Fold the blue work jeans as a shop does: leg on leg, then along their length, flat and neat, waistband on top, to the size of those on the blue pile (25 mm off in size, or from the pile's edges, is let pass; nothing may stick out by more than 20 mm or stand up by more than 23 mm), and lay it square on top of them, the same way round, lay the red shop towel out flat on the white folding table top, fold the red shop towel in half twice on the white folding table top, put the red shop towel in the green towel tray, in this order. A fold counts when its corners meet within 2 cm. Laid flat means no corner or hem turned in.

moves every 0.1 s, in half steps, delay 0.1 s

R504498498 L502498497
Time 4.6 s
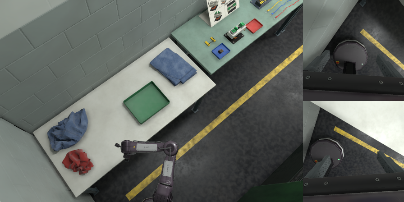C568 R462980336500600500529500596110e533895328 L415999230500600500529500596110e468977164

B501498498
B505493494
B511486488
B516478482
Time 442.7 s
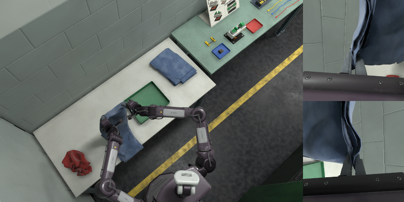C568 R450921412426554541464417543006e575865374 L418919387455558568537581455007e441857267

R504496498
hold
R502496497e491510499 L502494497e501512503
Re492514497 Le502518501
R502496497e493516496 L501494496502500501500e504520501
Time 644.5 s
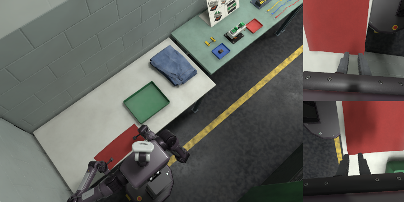C568 R487999381500600500435500576020e562985332 L408999314495600507564509424020e379943247

R497478505 L497522512495500497500
R496474507 L494528515493500496500
R497474508 L493530514493500496500
R496474509 L494528515496500495500
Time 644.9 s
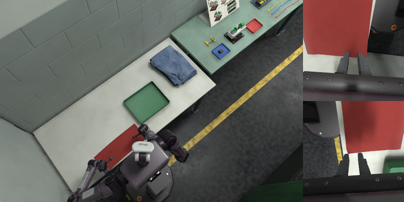C568 R486999382500600500435500576020e561986333 L407999317497600503565504424020e378948252

R494472508 L497524515496500495500
R494472508 L497518508
R493474510 L499512502
R493472510 L503512499
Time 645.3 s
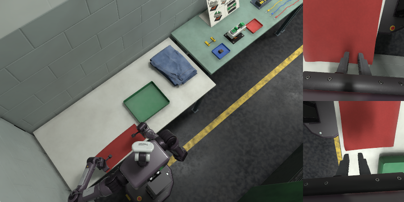C568 R485999384501600500435500576020e558988335 L406999319500600500565500424020e379951255

R496474507 L503510499
R498484503 L501506498
hold
L505502496
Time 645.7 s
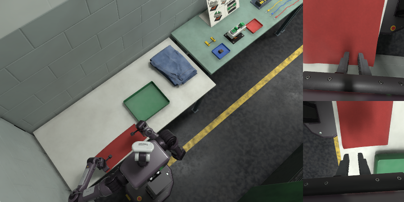C568 R483999386500600500435500576020e555990337 L406999319500600501565500424020e379951255

L508502491
L511504488
L510504485
L512504486
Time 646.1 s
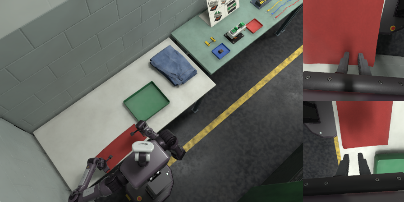C568 R483999386500600500435500576020e555990338 L407999318500600501565501424020e379951254

L512504486
L510504485
L509504487
hold
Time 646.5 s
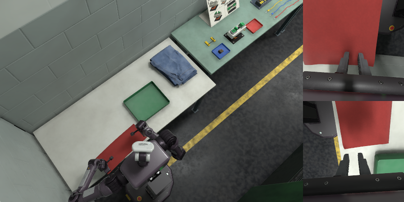C568 R483999386500600500435500576020e555990338 L408999316500600501565501424020e379950253

L503502495
L502486494
L502468494
L503454495
